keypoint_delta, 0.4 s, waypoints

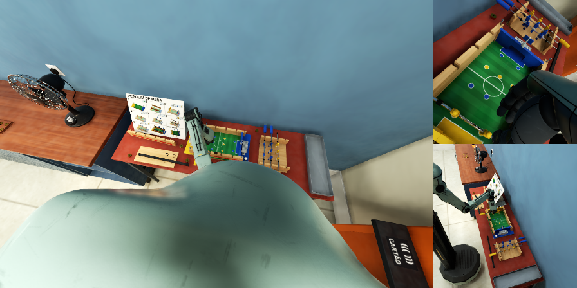R -86 859 495, -32 94 7, 93 33 -18, 23, tips 19 35 149, 30 77 150, 8 77 150, -13 49 79. Base. Head 20 62. Camera 985, 0 88 47, 100 0 0

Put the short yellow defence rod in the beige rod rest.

R479557506501501498492498499t500500500r500500499 B500500500
